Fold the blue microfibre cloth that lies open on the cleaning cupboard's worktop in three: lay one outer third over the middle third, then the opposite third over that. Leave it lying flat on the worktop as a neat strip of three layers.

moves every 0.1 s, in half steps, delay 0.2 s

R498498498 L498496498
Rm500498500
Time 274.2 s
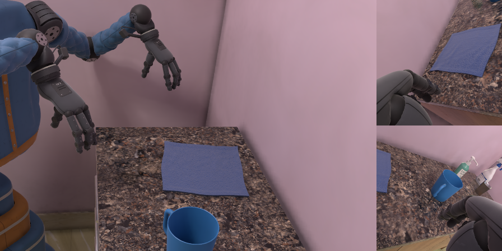C531 R446640462500600500583500445096t517487622i529606624m506607625r482607621e390590404 L491653574500600500417500556096t517513622i529394623m506393625r482393621e423652624

Rm500481499r501490501
Rm500456486r504458495
Ri500499500m500444464r505436468
Rm500456457r504446448
Rm500479467r501474452
hold
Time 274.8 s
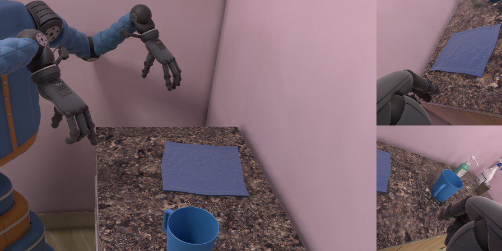C531 R446640462500600500583500445076t517487622i529605624m506555602r487553606e390590404 L491653574499600500417500556096t517513622i529394623m506393625r482393621e423652624

Rm500498493r500500492 L496498501
Rm500500495r500500497
Rr500500499 L509500477500504500500
L530508440500510498500
L543512417500512498500
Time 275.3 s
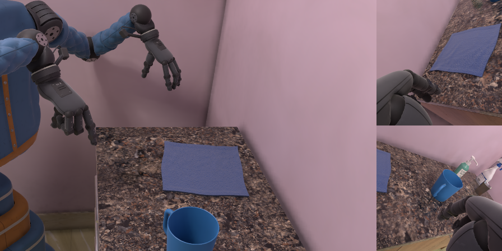C531 R446640462500600500583500445071t517487622i529605624m506543576r487540567e390590404 L491653574499600500417500556096t517513622i529394623m506393625r482393621e423652623

L544512412500514498500
L542510415498514498500
L542512415498514498500
L535510429497510497500e554422496
L521504454497506497500e535426500
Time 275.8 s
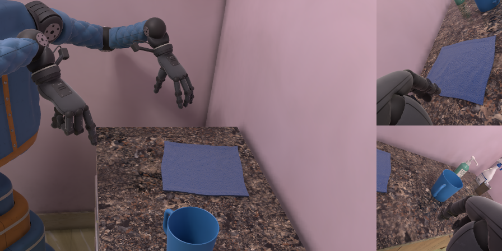C531 R446640462500600500583500445071t517487622i529605624m506544575r487540567e390590404 L504657551500600500425500566096t517513622i529394623m506393625r482393621e438640623

L511502469498506498500e526436498
R496496501 L511502475e523454493
L513502477498502498500e523482485
L513502475498504498500e520522479
L514502470498504498500e521560467
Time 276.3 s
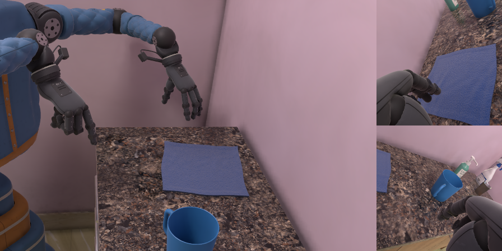C531 R446640462500600500583500445071t517487622i529605624m506544575r487540567e390590404 L510660540500600500428500570096t517513622i529394623m506393625r482393621e449621622

L522506452500508498500e535588437
L534512431500512498500
L541516419500512498500
R496498499 L541518417500512498500
L541522417500514498500
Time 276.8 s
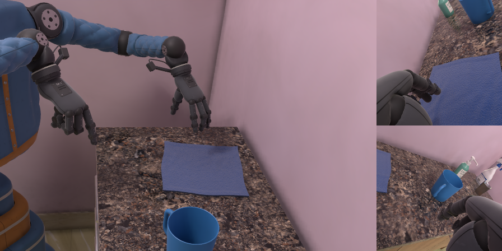C531 R446640462500600500583500445071t517487622i529605624m506544575r487540567e390590404 L519663524501600499435502576096t517513622i529394623m506393625r482393621e460639603

L539528419500514498500
L534530433500512498500
L526528449497508497500
L514516472497504497500
L504504491
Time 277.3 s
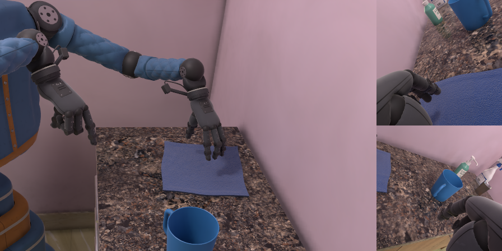C531 R446640462500600500583500445071t517487622i529605624m506544575r487540567e390590404 L529671505501600498444502583096t517513622i529394623m506393625r482393621e467645583

hold
hold
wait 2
L496496501
L494494501
L494494501
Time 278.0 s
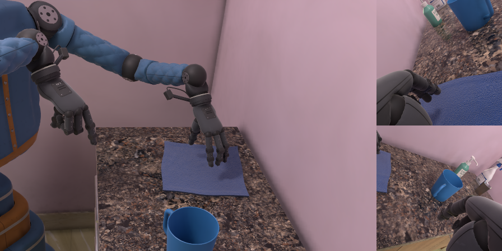C531 R446640462500600500583500445071t517487622i529605624m506544575r487540567e390590404 L530672502502600498445503583096t517513622i529394623m506393625r482393621e468646579

hold
hold
L501528496
L503560493502500502500
L501560496
L500540498
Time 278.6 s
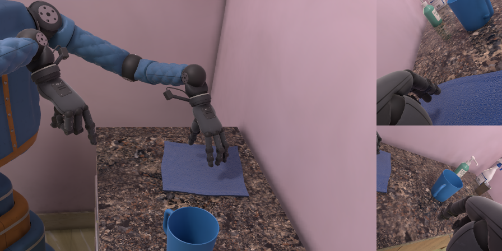C531 R445640462500600500583500445071t517487622i529605624m506544575r487540567e390590404 L530675502502600497445503583096t517513622i529394623m506393625r482393621e467647580

L496524501
L496514499
hold
L496508501
hold
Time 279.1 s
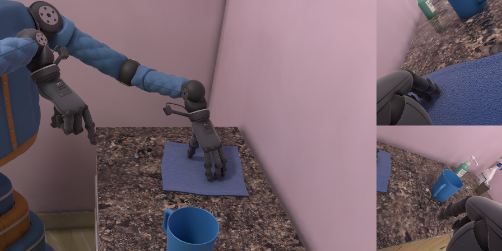C531 R445640462500600500583500445071t517487622i529605624m506544575r487540567e390590404 L531685502502600498445502583096t517513622i529394623m506393624r482393621e466650578

hold
R505504513505504497500t500505502i499490502 L483504498500490500500
R512508528508508492500t500511502i498484502 L470500496500478500500
R514510536508510492500i499485501 L464500496498476500500t502498501
R512510534510510492500t500510501i499489500 L464500496498476500500
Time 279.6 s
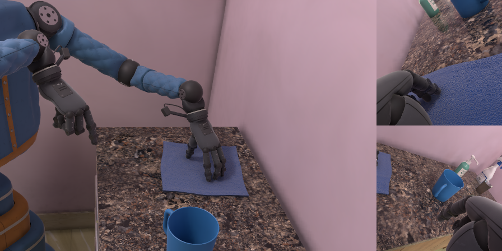C531 R447641464501600503582500443066t517489623i528600625m506544575r487540567e391591405 L529685501502600499440502580096t516514621i529394623m506392624r482393621e465651579

R512512534510510492500t500511500i499490500 L464500494500474500500
R511512532510510492500t500510500i499491500 L463500492500474500500
R511512532510510492500t500510500i500496500 L465500491500474500500t503499501
R512512534510510492500t500505500 L466500493500474500500
R514512534510510490500t500508500i499490499m500500499r500500499 L466502493500474500500
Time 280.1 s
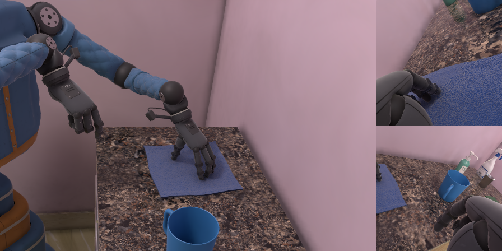C531 R452646475510599512576500434038t517507624i527581625m506544575r487540567e398595413 L520685500502600499421502562096t516513622i529394623m506392624r482393621e461656581

R513512532510510492500t500498500i500498500m500500501r500501500 L464502494500474500500
R511514532510510492500t500501500r500501500 L464500494500474500500m500501501
R511516532508510492500t500502500i500499500m500500501r500500501 L466500493500476500500
R511518530508510492500t500503500i500502500 L470500494500478500500
R511520530510510492500r500499500 L476500495500484500500t501500500m500502500
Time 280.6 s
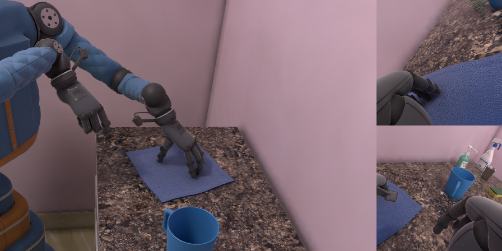C531 R457650484520596520569501427033t517511624i526578625m506544575r487541567e402600420 L512685498502600499409502541096t518512622i529394623m506392625r482393621e459660578

R510522528510510492500 L485490495500492500500
R510524524510510492500 L491476498500496500500
R504522520508508492500 L496458499t500501500
R501516514507506494500 L498452500t499501500m500499500
R500508508 L498466500
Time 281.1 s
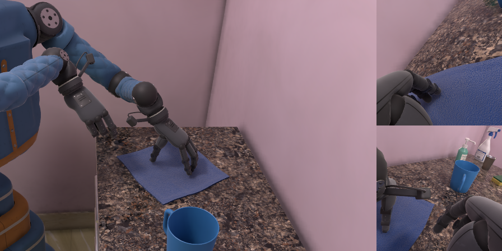C531 R460657492529592526562503421032t517513624i526579625m506544575r487540567e405606426 L509680498502600499406502534096t518512622i529394623m506394625r482393621e459660576

Lt499500500
R498498498500500498500
hold
hold
hold
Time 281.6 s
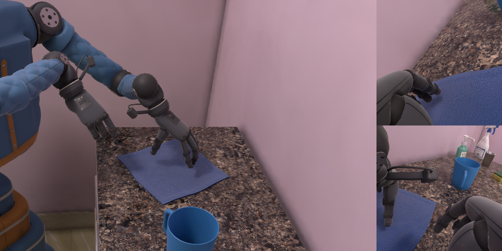C531 R461658493531591527561503421032t517513624i526579625m506544575r487540567e406608427 L509676498502600499406502534096t517513622i529394623m506393625r482393621e460659575

hold
R496496499 L498496498
R496494499
L498496498
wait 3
Lm500506500r500502500
R496498499 Lm500530495r502520501
Li500501500m500554476r504551488
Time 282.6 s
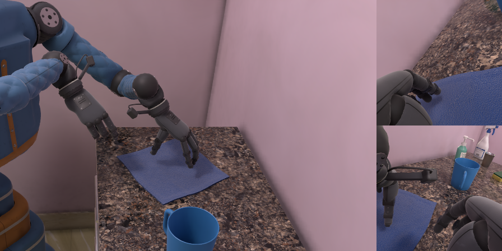C531 R461658493531591527561503421032t517513624i526579625m506544575r487540567e406607427 L509676497502600499406502534096t517513622i529394623m506393625r482393621e461659575

Lm500553460r505563459
Lm500533457r503546449
Lm500512472
hold
Lm500501496r500500494
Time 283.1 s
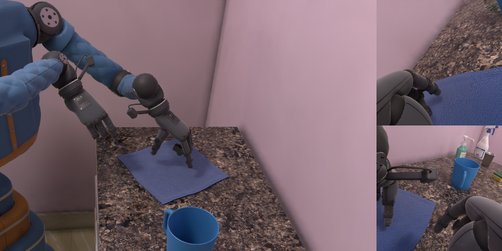C531 R460658493531591527561503421032t517513624i526579625m506544575r487540567e406607427 L509676497502600499406502534072t517513622i529395624m506455583r487460579e461659575

R500498502 L499498504500502500500t499497501i499508502m500500498r500499496
R513508511502500498500 L503496530500514500500t500492502i499513502
R523520521503500497500e506538519 L507492558500528500500t500489502i499516501e494474575
R528524526505500497500e505554523 L510492572500534500500t500490501i499512500r500500499e491464588
R528524524505502495500e506540525 L510492572500534500500t500488500i499510500
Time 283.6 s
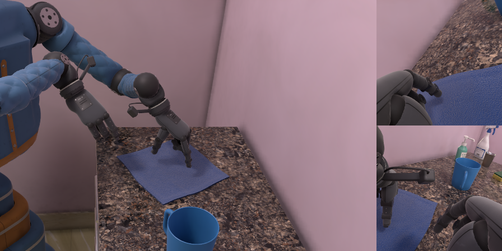C531 R463659495532591528561503421032t517513624i526579625m506544575r487540567e407611429 L509676502502600499409502541062t517508623i528405625m506456575r487460567e460656584

R528526523503500495500e506528527 L509492570500534500500t500490500i499510500
R528528523503500495500e502536526 L509492570500534500500t500490500i500504500
R523532521505500495500e499546525 L511492569500532500500t500490500i500504500
R518534518505500495500e499542521 L511492567500532500500t500496500i500505500
R515532513503500495500e498530517 L507492558500528500500t501484499i499519497m500500497r500500498
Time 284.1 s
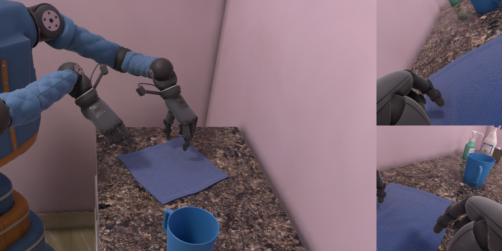C531 R472667502535588531560504420032t517513624i526579625m506544575r487540567e407622437 L513675522502600499427502569039t517492624i527419625m506456575r487460567e455644606

R510524506503502495500e497528513 L506492544500520500500t499500500i500501500m500501500r500499500
R501512504e495522507 L501494524500512500500t499500500i500499500m500500501r500500501
R498502500 Lt499505500i501490501r500500501
hold
hold
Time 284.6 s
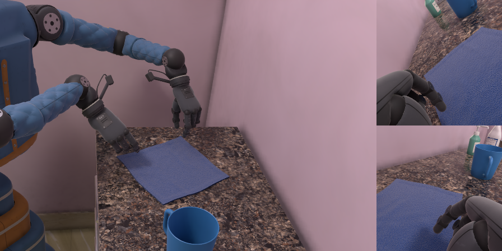C531 R475674505538587533560504420032t517513624i526579625m506544575r487540567e407628439 L515674534502600498442503581029t517486624i526425625m506456575r487460567e452637613

R502524502500496500500e497520503 L498524511500494502500
R507546503500492500500e489546505 L500548518502492502500
R504546501e487544505 L499548513
R500532498 L497532503500498500500
R496522499 L496522501
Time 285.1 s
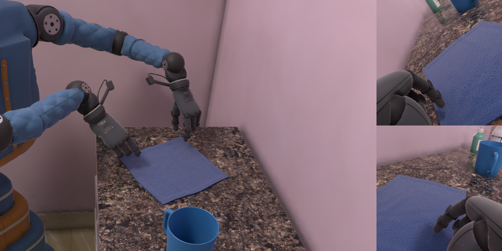C531 R476680505536587534562505422032t517513624i526579625m506544575r487540567e406633440 L516679536501600499439501580032t517487624i526421625m506456575r487460567e451639614

R496514499 L496514501
R496510501 L496508501
R498508500
Rt498500499
R498508500498500500500
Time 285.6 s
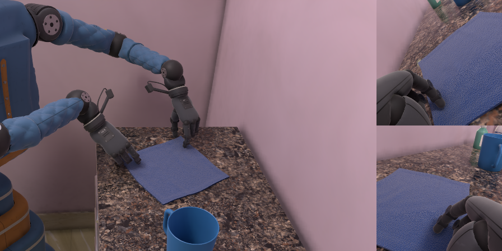C531 R476685505537586535563505422031t518514624i526579625m506544575r487540567e404637440 L516685536501600498439502579032t517487624i526421625m506456575r487460567e450641614

Rt498502500i500497500 Lt500496500i500502500
R500506498t499505500i500495500 L498508498t500494500i499505500
R501506496 L499508496
R503508493i500495500 L501508496
R503508493i500495500 L501508496t501495500i500505500
R502506491i500494500 L501508496t501495500
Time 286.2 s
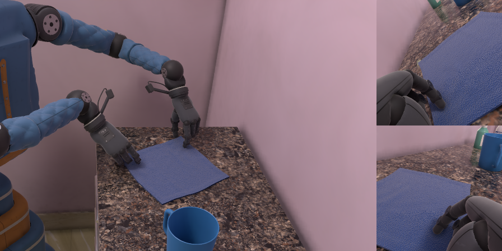C531 R476685505536586535563505423030t518513624i526577625m506544575r487540567e404636440 L516685536501600498439502579029t516485624i526423625m506456575r487460567e450641613

R502506491t498500500 L501508496i500504500
R503506493i499494500 L499508496t500495500i499504501
R503508493i499494500 L499508496t500494499i499504500
R502508491i500494500 L501508496i499504500
Ri500494500 L502508498t500494500i499505500
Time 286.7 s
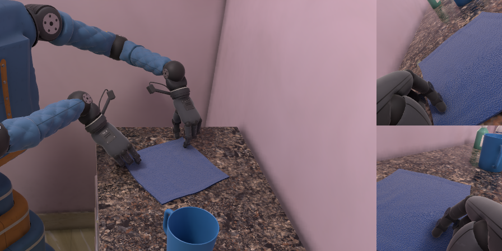C531 R478685504537586535563505423028t518512624i526571625m506544575r487540567e404636440 L517685534501600498439502579025t516484624i526429625m506456575r487460567e451642611

R501506494t499502500i500493500 L500508498
R500506492i499493500 L500508498i499503500
R500508492i499492499 L500508498t501495500i500504500
R501508494i499492499 L502508498t501493499i500504500
R501508494i499492499 L501508496i500504500
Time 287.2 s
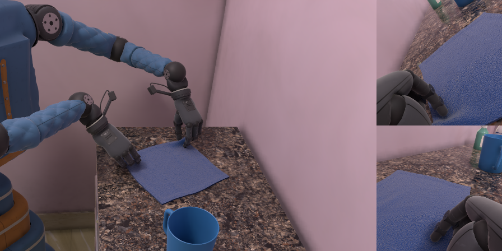C531 R479685502537586535563504423027t518510624i525563626m506544575r487540567e404636439 L518685533501600498439502579016t516478624i525436625m506456575r487460567e452643610

R500506492 L501508496t500493499i500504500
R500506492i500494500 L502508498t500496500i500503500
R499506494i500494500 L500506498i500502501
R499504494i500494499 Lt500496500i500502501
R497502497t499505500i500497499 L498502500t500495500i500503501
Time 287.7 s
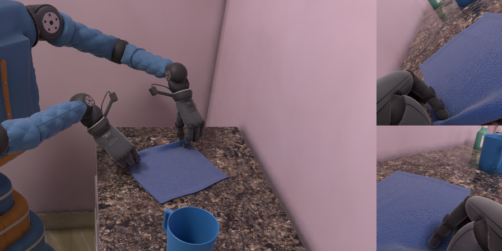C531 R480685501537586535563505423023t518509624i524554625m506544575r487540567e404636438 L519685532501600498439502579005t517471623i524443624m506456575r487460567e453644608

R497498497t499510500i500494498m500500499r500500499 L497498503t500495500i500504500
R497490497t499515499i499490496m500500497r500500497 L497492503t500495500i500505500
R497480497t499517498i499489495 L498484500t500495500i500506499
R498474498i499493497m500500497r500500497 L500476498t500494500
R498480498t500505499i500501500m500500497r500500497 L498480498t500493499i499506498
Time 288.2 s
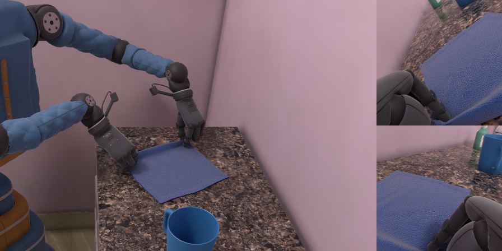C531 R480685500536587535563505422011t517517624i523544623m506544574r487540566e404635438 L519684532500600499439501579000t517467624i524447625m506456575r487460567e453644608

R498492498t500504500i500502501m500500497r500500497 L496490499t500494498m500500499
Rt500504500m500500497 Lt501490497i499511496m500500498r500500498
Rt500505499m500500497r500501498 Lt502486496i499515494m500500497r500500497
Rt500505500 Lm500500497
Lm500500497r500500497
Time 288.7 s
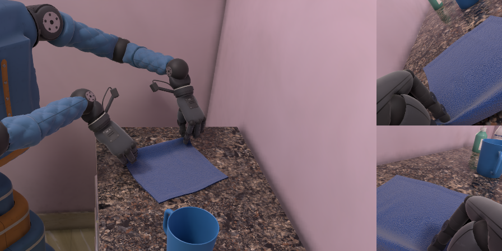C531 R480682500536587534563504422005t517522623i523543622m506544570r487540561e405633437 L519681531501600499439501579000t516466624i524448626m506456575r487460566e454643608

Rr500501500 Lt501486496m500500497r500500497
R499486496502500502500t500504499 L501486496502500500500m500500497
R504466491505500503500 L506464490505500503500m500500497r500500497
R512458479510500508500 L514458480510500508500m500500497
R522468469515500513500 L522470469515500513500m500500497r500500497
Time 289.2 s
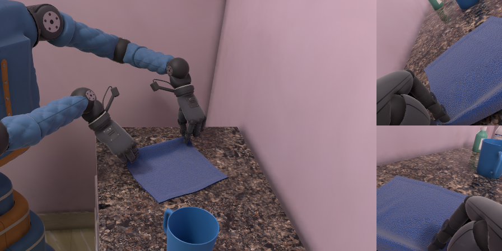C531 R481680500535587535563506423003t517524624i523544623m506544567r487542560e405633437 L520679531500600500439500579000t516466624i524448625m506456569r487460561e454643607

R526486461520500514500t501504500i500497499 L526486461520500514500m500500497r500499497
R528500459522500516500i500498499e497492478 L528498459522500516500m500500497
R526516461522500518500t501505499i500497498e497494484 L526514461522500516500
R523532466522500516500i500497499 L523532466522500516500m500499498r500499499
R515536476517500513500 L515534474517500513500
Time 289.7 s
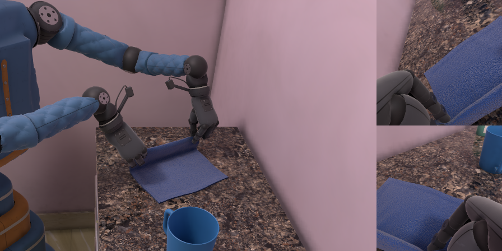C531 R488677490523583551560530426003t517525624i523545623m506544567r487542560e404629430 L528676521485597518441476577000t516466624i524449625m506456564r487459557e468643584

R509524484512500508500t501503500i500497499r500500499 L508524482512500508500r500498499
R502510491507500503500t500503500 L504512491507500503500
R499502496502500502500
hold
Rr500500501
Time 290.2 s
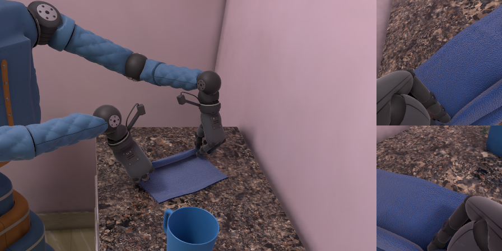C531 R491683486517578560558541430003t517525624i523545623m506544567r487542559e403632430 L530682517478593528443464574000t516466624i524449625m506455563r486457556e472642572

hold
R496498499
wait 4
R498494498t500502499i500501500m500500501 L498496498t502489496i499510496m500500501r500501501
R498492498t500496500i501514503m500500503r500499503 L498492498t502501499i501495500m500501505r500502504
R500490498t500490500i503530503m500500506r500499505 L498490498t501515499i502476501m500503508r500501507
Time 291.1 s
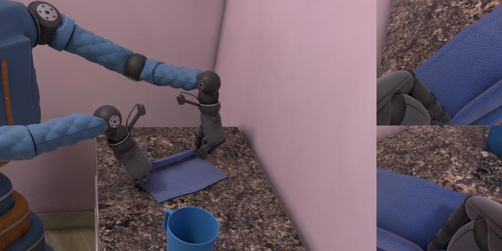C531 R491683486517578560558542430003t517525624i523545623m506544567r487542560e403632430 L530682517478593528443464574000t515466624i524449625m506455563r486457556e472642572

R500488498t500488500i503531501m500500506r500499505 L499488496t501520500i502473500m500501507r500502509
R499486496t500491500r500500504 L499486496t500520500i502475499m500500506
R499482494i501510499m500500502r500500502e506482499 L501482494t500510500i501489499m500499505r500501504
R502472491e507470496 L502472491
R506460488498500498500e508468498 L506460488
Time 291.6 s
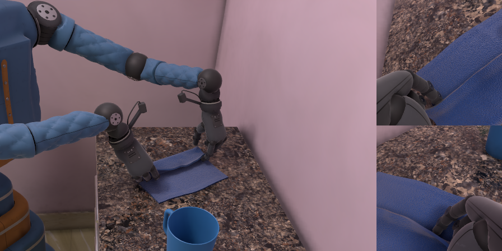C531 R492680485517578560558542430029t517514623i526577625m506544574r487541566e403631430 L531680517478593528443464574030t516485624i526422625m506456572r487460566e472641572

R510454481490500492500 L510450481492500494500i500501500
R515452474482500485500 L515450474482502485500
R523472464480502484500 L523472464478502482500
R531496454480502484500 L531496454478500482500
R532512452478500482500 L531512448478500484500
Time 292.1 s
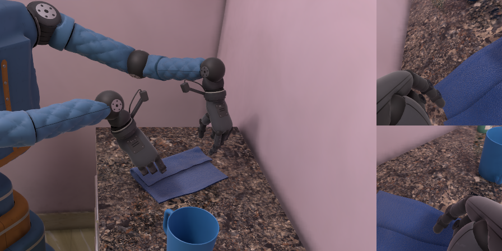C531 R496670479524583550560528425032t516513623i526579625m506544575r487541566e405621428 L536669510486598517441478577032t516487624i526421625m506456575r487460566e474638569

R530514452478500482500e500516508 L530516450480500484500
R524512462482500485500 L524514460482500484500
R516510472487500489500 L518508469485500487500
R509504484 L509504486
L501500494497500497500
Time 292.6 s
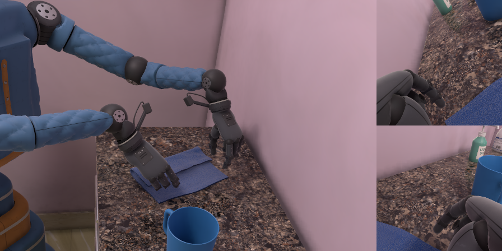C531 R505674468535586536563507422031t516513623i526579625m506544575r487541566e405623428 L544673498499600501439499579032t516487624i526421625m506456575r487460566e473641564

hold
hold
hold
L496496501
R491512498498500498500 L490508500
R481536496 L481532498
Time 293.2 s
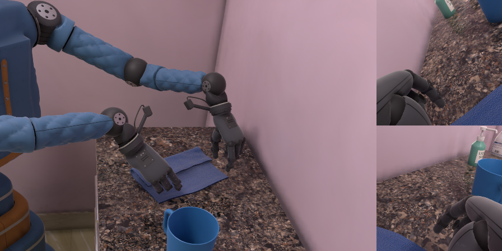C531 R506674466536587535563505422031t516513623i526579625m506544575r487541566e405624429 L545674496501600499439502579032t516487624i526421625m506456575r487460566e472642563

R480546494500502498500 L481542496
R488538494 L489536496
R494526499 L496526499
R496520501 L498518500
R498512498 L496512501
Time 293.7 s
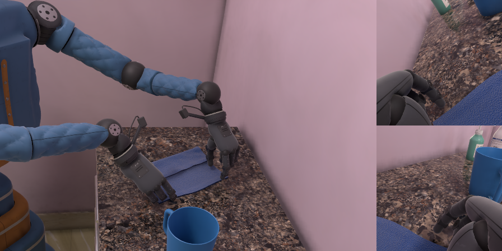C531 R503684465537586534562504422031t516513623i526579625m506544575r487541566e403629428 L543683496501600499439502579032t516487624i526421625m506456575r487460566e470647565

hold
Lt501500500
hold
hold
R497508503t498506500i499495500 L495506503t501495500i500505500
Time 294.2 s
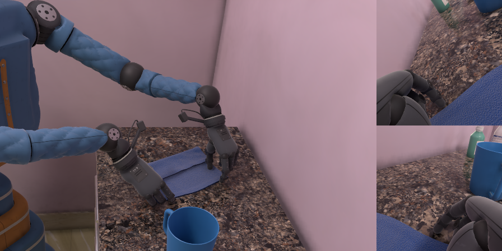C531 R503685465537586534562504422032t518513623i526579625m506544575r487541566e403629428 L543684496501600499439502579032t516487624i526421625m506456575r487460566e470647564

R495508505498500500500 L495506505
R493508506i500495500 L493506506i500505500
R495508505t499504500i500495500 L493506506t500496500i499505500
R495508505t499503500i500494500 L493506506t501496500i500505500
R493508506500500500500t499503500 L493504506t501496500i500505500
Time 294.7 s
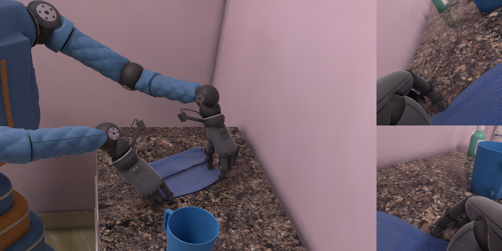C531 R502685466537586535563505422025t518517623i526574625m506544575r487541566e403629428 L542685497501600499439502579026t516483623i526426625m506456575r487460566e470647565

R493508506t498503501i499494500 L493504506i500505500
Rt498503501i499494500 L493504506t500497501i499505500
R493506506i499494500 L493504506t500497501i499506500
R493508506498502502500t498504500i499494500 L493506506t500497501i499506500
R493508506t498504500i499494500 L493506506t500495500i499506500
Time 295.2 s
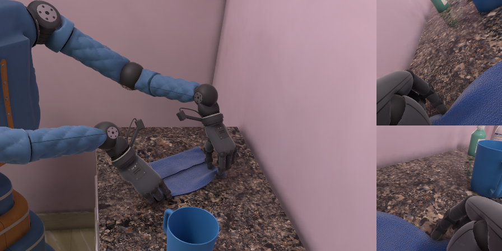C531 R501685467537586535563505422014t519523624i525564625m506544575r487541566e403630427 L541684498501600499439502579015t516477624i525434625m506456575r487460566e469648567

R494508508500500500500t498504500i499494500 L493506506t500495500i499506500
R495508505t498504500i499493499 L493506506t500495500i499506500
R495508505500500502500t498503500i499493499 L493506506t500495500i499506500
R495508505t499504500i500494500 L493506506t500495500i499507500
R495508505500500502500t499503500i500495500 L493506506500502500500t500495500i499507499
